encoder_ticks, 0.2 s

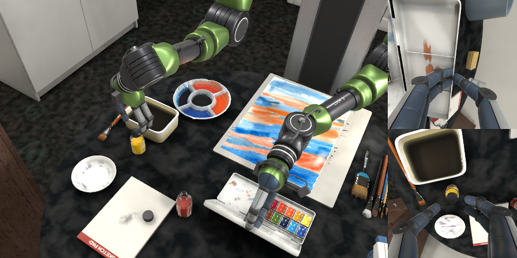R joints 3 21 87 -42 -105 -99, 579 -320 122, 0 0 -100, 11 99 0, 46, tips 0 -32 146, 12 31 147, -12 31 147. L joints -22 2 87 -85 -22 -95, 660 76 98, 73 1 -68, 68 1 73, 0, tips 0 8 145, 12 -7 147, -12 -7 147. Torso joints 623. Camera 1043 170 835, -56 -36 -75, -54 84 0
2084,2282,3041,1572,850,916,46,0,-32,146,12,31,147,-12,31,147,1800,2073,3038,1085,1793,970,0,0,8,145,12,-7,147,-12,-7,147,623

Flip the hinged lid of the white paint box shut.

2084,2282,3041,1571,850,917,46,0,-32,146,12,31,147,-12,31,147,1789,2045,3032,822,1776,1226,0,0,5,144,12,-3,145,-12,-3,145,623
